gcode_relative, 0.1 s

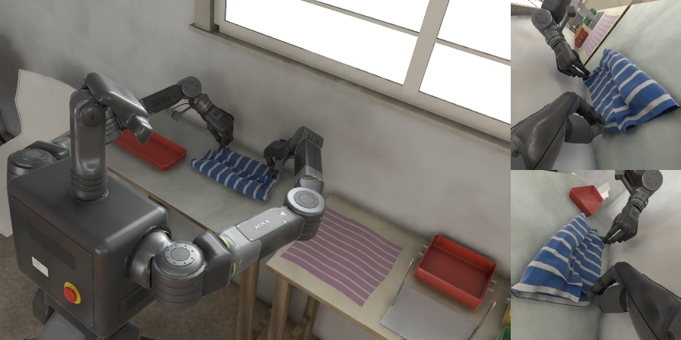R 685 -55 813, 22 3 -97, 10 99 5, 0, tips 15 43 125, 23 45 124, 7 50 127, -10 43 56, -22 42 50. L 684 158 819, 25 -5 -97, -6 100 -7, 0, tips 18 -42 125, 25 -52 126, 6 -47 125, -11 -43 56, -22 -42 50. Base. Camera -319 -608 1757, 65 41 -64, 58 -81 7

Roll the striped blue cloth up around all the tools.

T1 G91 G1 X-1.9 Y0.9 Z3.6 A-0.1 B-0.7 C0.0 S0.0
T2 G91 G1 X-2.1 Y-0.1 Z3.8 A-0.2 B-0.9 C0.0 S0.3
